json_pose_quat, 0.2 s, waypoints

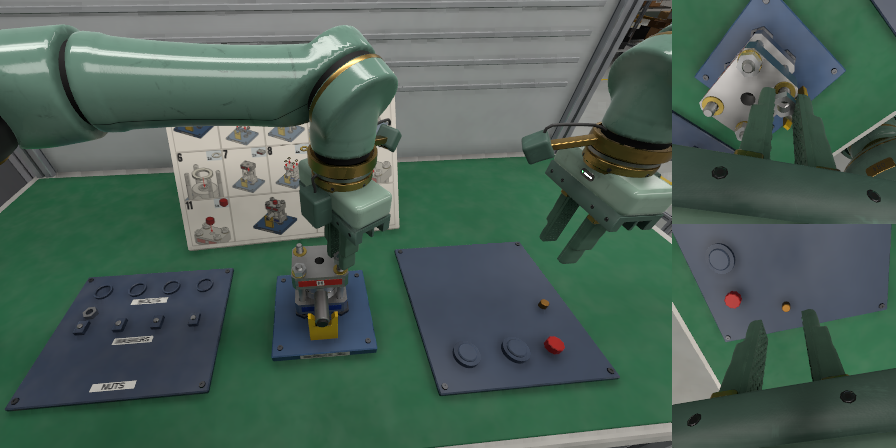R 469 -295 142, 0 0 -100, 100 8 0, 30. L 462 -7 131, 0 0 -100, -82 -58 0, 16. Base. Camera 185 0 430, 75 0 -67, 0 -100 0
{"right": {"position": [0.469, -0.295, 0.142], "rotation": [0.001, -0.678, -0.735, 0.000], "gripper": 0.030}, "left": {"position": [0.462, -0.007, 0.131], "rotation": [0.000, 0.887, -0.461, 0.001], "gripper": 0.016}, "base": [0.000, 0.000, 0.000]}

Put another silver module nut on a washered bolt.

{"right": {"rotation": [0.001, -0.677, -0.736, 0.000]}, "left": {"position": [0.462, -0.008, 0.128], "gripper": 0.000}}
